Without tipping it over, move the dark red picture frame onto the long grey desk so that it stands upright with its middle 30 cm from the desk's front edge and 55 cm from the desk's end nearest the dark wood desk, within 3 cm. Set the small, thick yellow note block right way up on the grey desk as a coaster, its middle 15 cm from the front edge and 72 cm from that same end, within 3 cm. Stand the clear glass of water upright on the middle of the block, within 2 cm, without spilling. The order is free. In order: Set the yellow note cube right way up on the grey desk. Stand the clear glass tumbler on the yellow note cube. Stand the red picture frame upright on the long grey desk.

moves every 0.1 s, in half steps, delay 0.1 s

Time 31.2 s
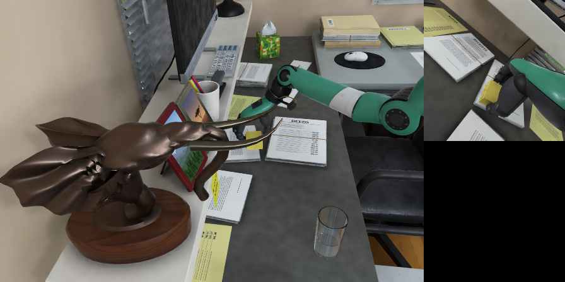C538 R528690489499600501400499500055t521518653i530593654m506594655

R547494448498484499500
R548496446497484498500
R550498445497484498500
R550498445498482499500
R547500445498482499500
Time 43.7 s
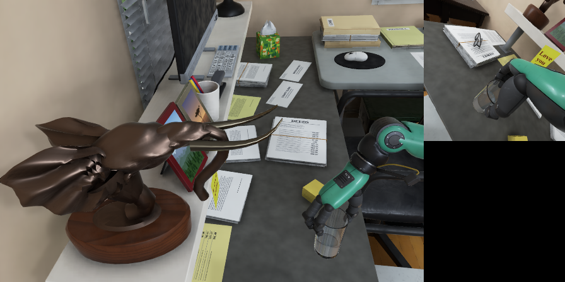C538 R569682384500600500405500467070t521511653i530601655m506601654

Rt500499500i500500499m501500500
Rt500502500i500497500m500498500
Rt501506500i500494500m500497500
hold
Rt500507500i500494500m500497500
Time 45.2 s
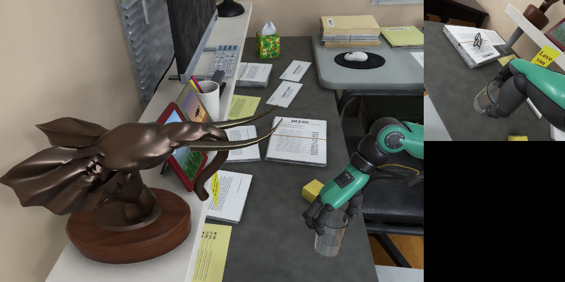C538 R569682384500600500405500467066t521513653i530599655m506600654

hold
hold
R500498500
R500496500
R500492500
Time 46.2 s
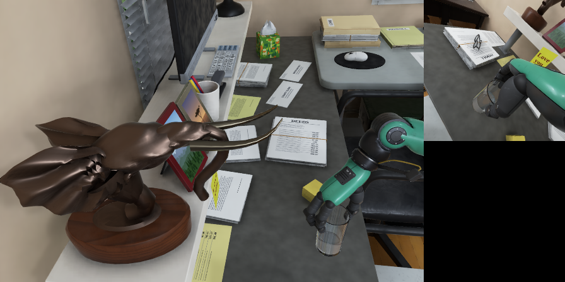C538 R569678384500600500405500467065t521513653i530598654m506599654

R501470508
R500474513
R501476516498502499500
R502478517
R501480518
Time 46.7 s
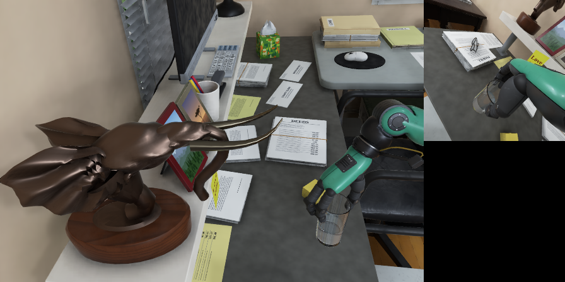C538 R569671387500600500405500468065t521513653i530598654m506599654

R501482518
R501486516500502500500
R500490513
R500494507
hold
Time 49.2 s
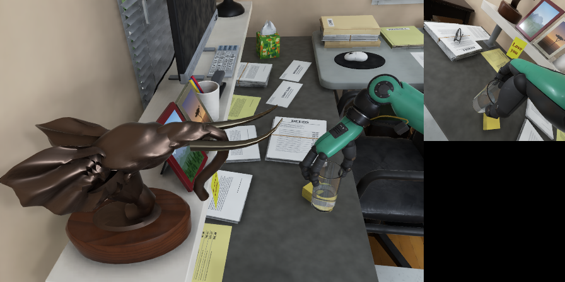C538 R571666413500600499403499476065t521513653i530598654m506599654

R501496538501504498500
R504498538501504498500
R502498540503506500500
R501500538
R500502536500504500500
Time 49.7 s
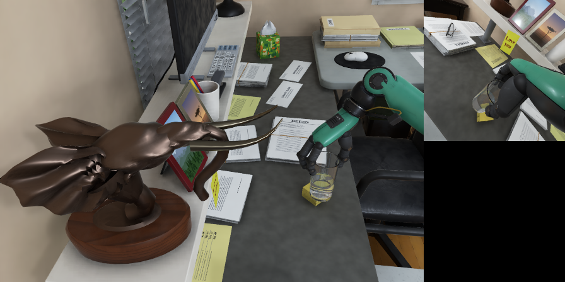C538 R572666424500600500402500480065t521513653i530598654m506599654

R500504533500504500500
R501504531500504500500
R502504527501504498500
R500504520
R500500513
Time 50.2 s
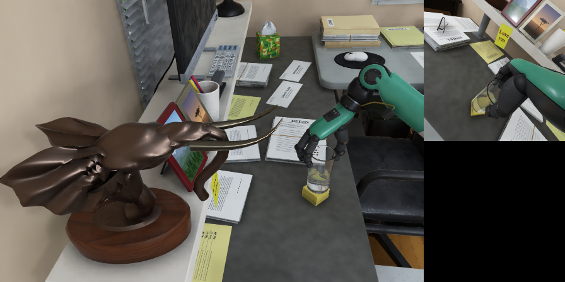C538 R572668433500600500401500483065t521513653i530598654m506599654

R501498508500502500500
hold
hold
hold
R500500500
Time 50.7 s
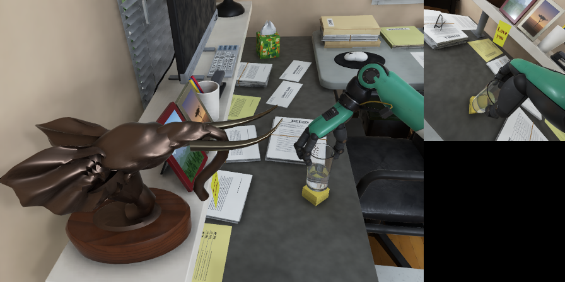C538 R572669435500600500401500484065t521513653i530598654m506599654

R500502500
R501504498
R501504498
R500504500
R500504500
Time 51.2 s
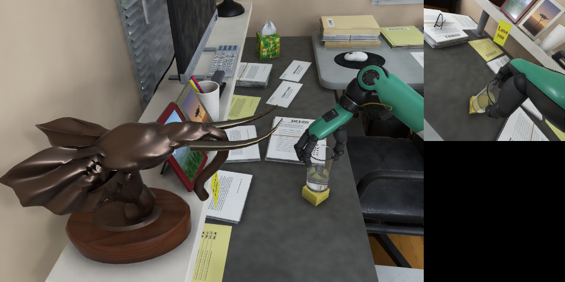C538 R572670435500600500401500484065t521513653i530598654m506599654

R502502501
R502500501
R499500502
hold
R500500500
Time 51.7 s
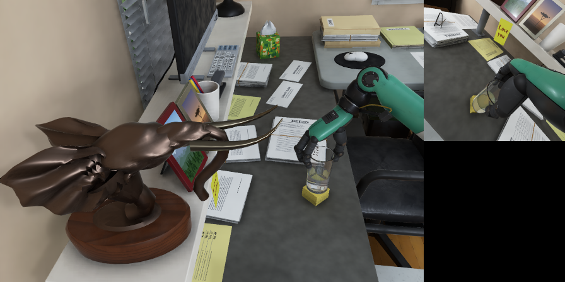C538 R573671435500600500401500484065t521513653i530598654m506599654

hold
R498500499
R498500499
R500500500
hold
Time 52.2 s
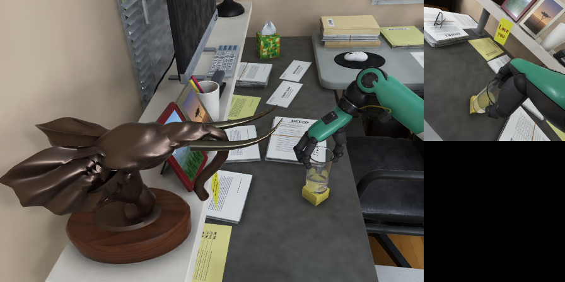C538 R572672435500600500401500484065t521513653i530598654m506599654

R500502500
hold
R500496500
hold
R500498500
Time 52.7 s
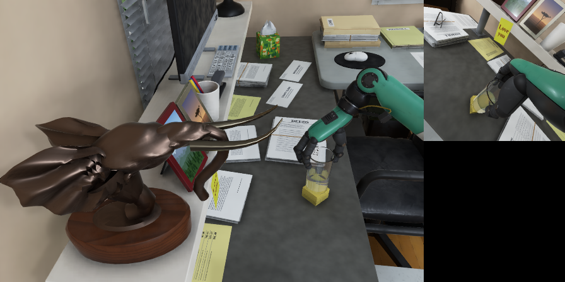C538 R572672435500600500401500484065t521513653i530598654m506599654

hold
hold
hold
R500500500t500513499i499492499m501496499
Rt500504500i500498500m500499500
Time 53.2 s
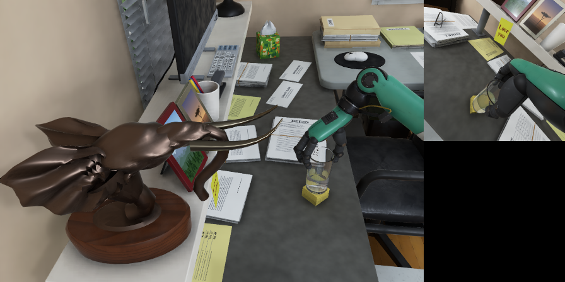C538 R572672435500600500401500484065t521513653i530598654m506599654

R502500501t500499500i500501500m500501500
Rt500499500i500501500m500501500
Rt500498500i500502500m500502500
Rt500498500i500502500m500503500
Rt500494500i500508500m500507500
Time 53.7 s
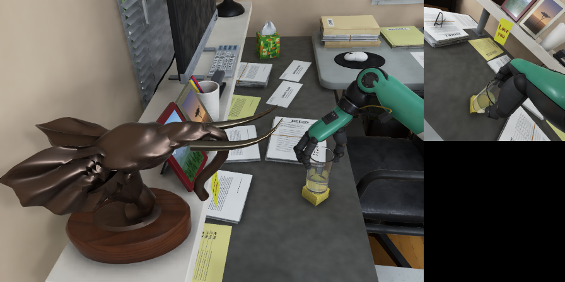C538 R573672435500600500401500484069t521511653i531600654m506601654

Rt500490500i499514500m500512500
Rt500487500i499516500m500515500
Rt500492500
Rt500496500
hold
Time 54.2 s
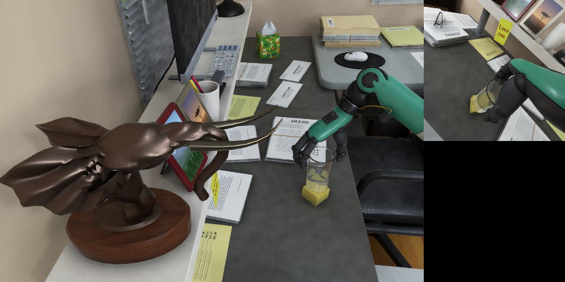C538 R573672435500600500401500484098t521498653i530617655m506617655

hold
hold
hold
hold
hold
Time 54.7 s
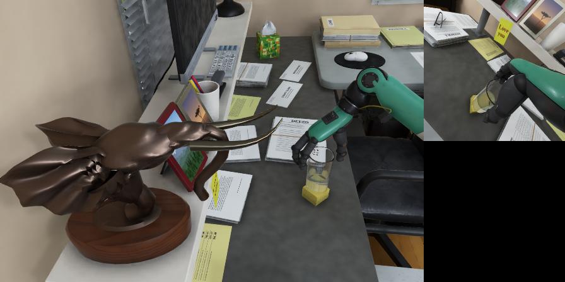C538 R573672435500600500401500484100t521498653i530618655m506618654

hold
hold
hold
hold
hold
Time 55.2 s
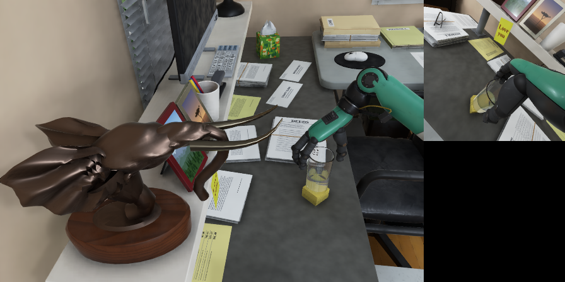C538 R573672435500600500401500484100t521498653i530618655m506618654

hold
hold
hold
hold
R500498500
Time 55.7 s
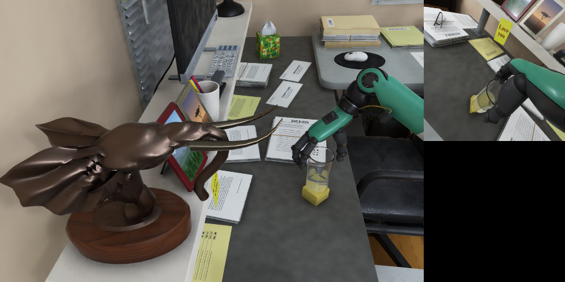C538 R573672435500600500401500484100t521498653i530618655m506618654

R500494500
R500482500
R498466499
R498450499
R497440500
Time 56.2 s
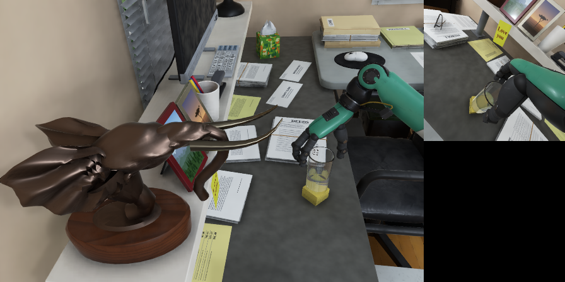C538 R572668435500600500401500484100t521498653i530618655m506618654

R491434498497500500500
R482432497496502502500
R472434494492504501500
R462438491487506500500
R452446491485508503500
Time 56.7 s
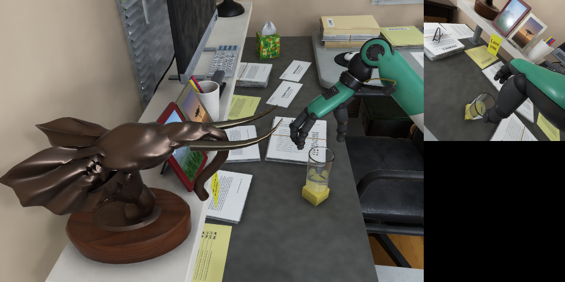C538 R569650434499600497401499486100t521498653i530618655m506618654

R449452491484508505500
R446456492482508504500
R442458491481510505500
R441460488481510505500
R443460486482510504500
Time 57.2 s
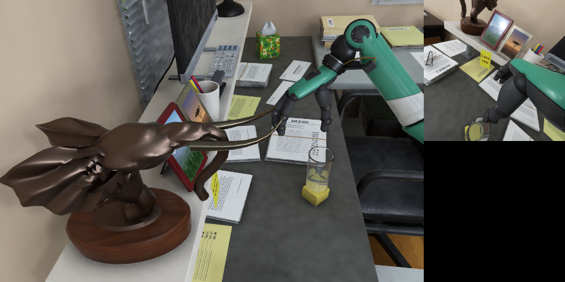C538 R554636431495598482400494495100t521498653i530618655m506618654

R444460488484508505500
R446462489485508506500
R444462488485508506500
R445460486485508503500
R447456484488506503500
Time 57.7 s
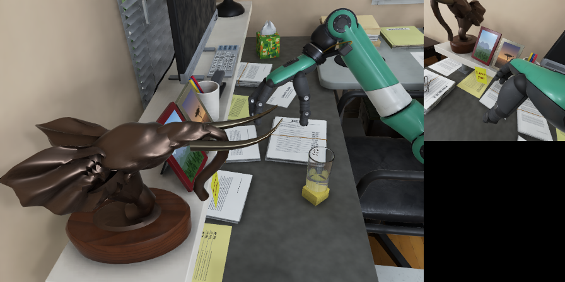C538 R538625426490594467401490504100t521498653i530618655m506618654

R449452484489506502500
R454450485489506502500
R455448486489506502500
R454448485490506500500
R454448485491504498500
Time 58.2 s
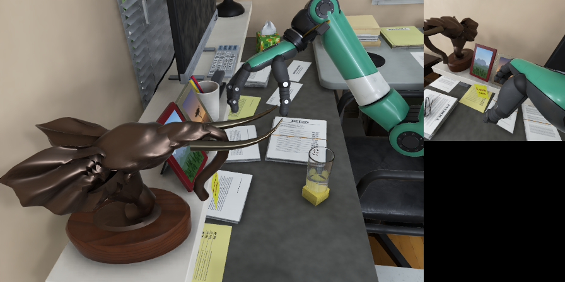C538 R523612422487589457401491511100t521498653i530618655m506618654

R455448483490504497500
R455448483490504497500
R452450484490506497500
R449452484490506497500
R446456482491506496500
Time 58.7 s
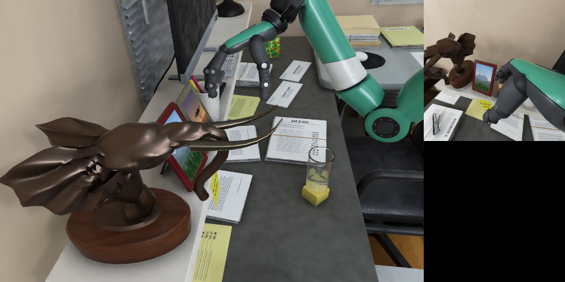C538 R510597417488585449401496516100t521498653i530618655m506618654

R441462482490506493500
R436474481490506493500
R433482482492508491500
R432492483493508490500
R428502485493508487500
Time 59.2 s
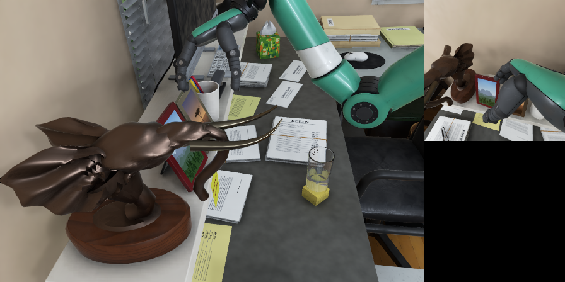C538 R493588412492581442402505521100t521498653i530618655m506618654

R428508485492508481500
R428510485493508477500
R433514489491508476500
R439518494493508477500
R450516497493506482500
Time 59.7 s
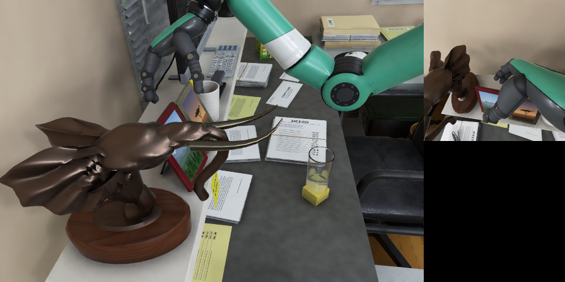C538 R474590407504576435407527526100t521498653i530618655m506618654

R462512496497504488500
R480508500500504493500
R492504501500504497500
R497504500
R499502502
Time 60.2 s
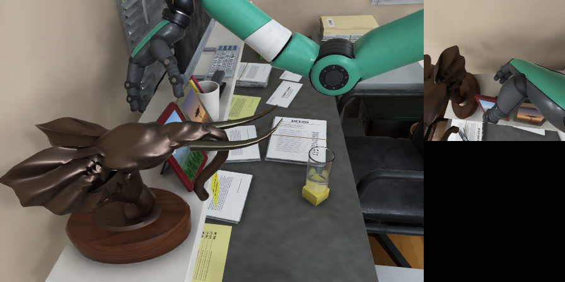C538 R466592406511572432412539527100t521498653i530618655m506618654

R500500500
hold
Rt500503500i500497500m500497500
Rt500508500i500492500m500492500
R500502500t500512500i500488500m500488500
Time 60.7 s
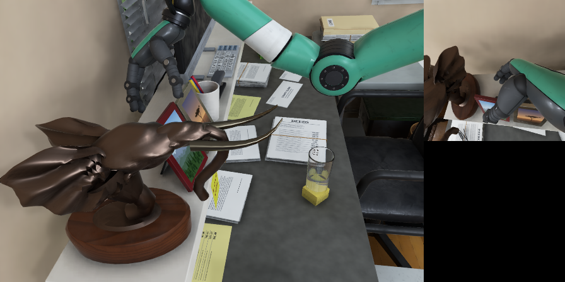C538 R465592406511572432412539528099t521498653i530618655m506618654

Rt500512500i500488500m500488500
Rt500511500i500488500m500488500
Rt500511500i500488500m500488500
Rt500510500i500488500m500488500
Rt500509500i500489500m500488500
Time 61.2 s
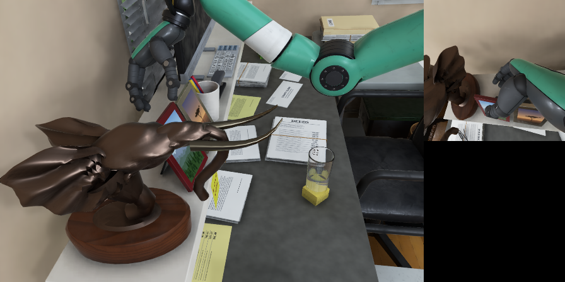C538 R465593406511572432412539528065t521515653i530600655m506600655

Rt500509500i500495500m500495500
Rt500502500i500499500m500499500
Rt500502500i500497500m500498500
Ri500498500
Rt500502500m500499500
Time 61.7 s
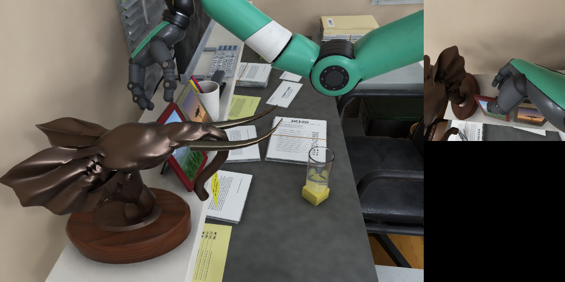C538 R465593406511572432412539528046t521524653i529590655m506591655

Rt500509499i500495499m500497499
Rt500501500i500499500m500499500
R501504498t500506499i500496499m500497499
R504508495t500498500i500503500m500501500
R505512494
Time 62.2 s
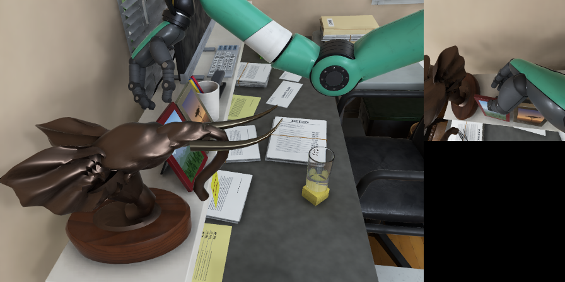C538 R466593406511572432412539528038t521529653i529586654m506587654

R502516494m500502501
R502516494
R506516492
R506518492
R506518492
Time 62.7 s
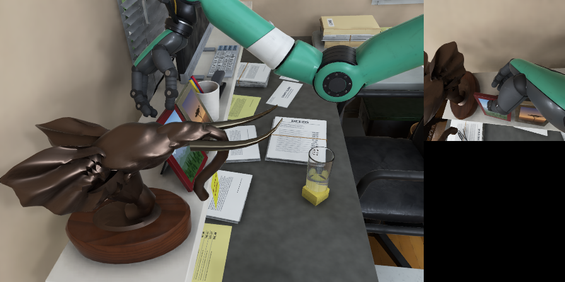C538 R467597405511573432412539528040t521528653i529588654m506589655

R508516493
R508518493
R505520494
R505518494
R505516494
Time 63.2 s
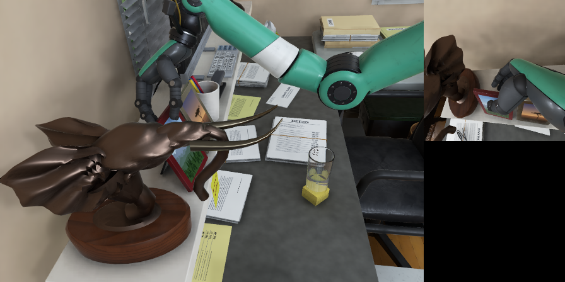C538 R468603402511573432412539528041t521528653i529588654m506589655

R503514492
R502510494
R502508497
hold
R502502501
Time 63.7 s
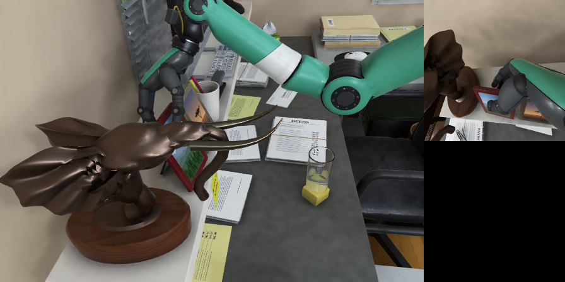C538 R469606401511572432412539528041t521528653i529588654m506589655

hold
hold
hold
R501500498t500505501i500497501m500494500
R502498497
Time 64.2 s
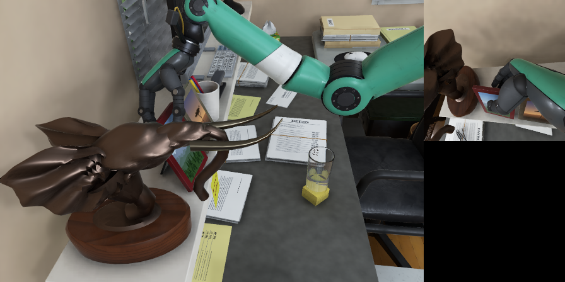C538 R469607401511572432412539528041t521528653i529588654m506589655

Rt500505500i500496500
Rt500506500i500494500m500494500
Rt500505500i500494500m500495500
Rt500504500i500495500m500494500
Rt500505500i500494500m500494500
